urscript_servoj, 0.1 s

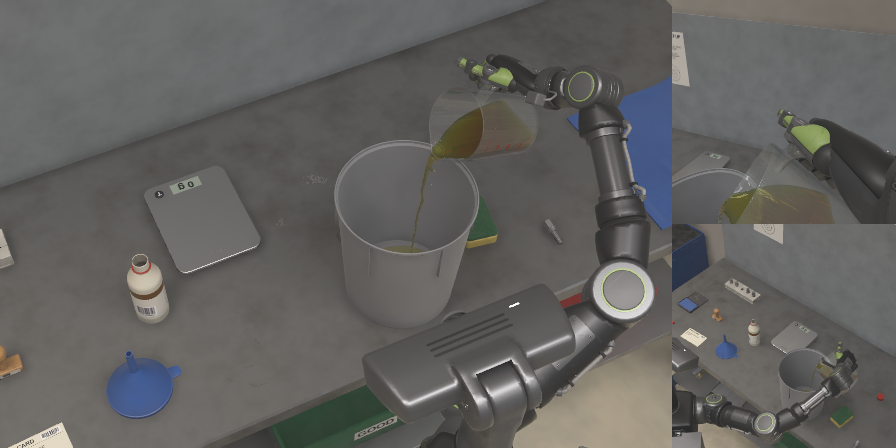R joints 68 134 123 66 -43 -65 -1, 217 -650 414, 58 23 -78, 59 -78 21, 0, tips 62 87 73, 24 49 63, 6 53 59, -14 51 57, -33 49 54. Torso joints 834. Camera 42 505 1637, 20 -56 -81, -94 -33 0
servoj([1.1886, 2.3334, 2.1483, 1.1520, -0.7474, -1.1426, -0.0210])
rq_move(255)
set_thumb([0.062, 0.087, 0.073])
set_index([0.024, 0.049, 0.063])
set_middle([0.006, 0.053, 0.059])
set_ring([-0.014, 0.051, 0.057])
set_little([-0.033, 0.049, 0.054])
set_torso([0.834])

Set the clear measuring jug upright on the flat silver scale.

servoj([1.1829, 2.3363, 2.1534, 1.1527, -0.7487, -1.1455, -0.0198])
set_thumb([0.061, 0.087, 0.073])
set_index([0.025, 0.050, 0.062])
set_middle([0.006, 0.053, 0.057])
set_ring([-0.014, 0.051, 0.056])
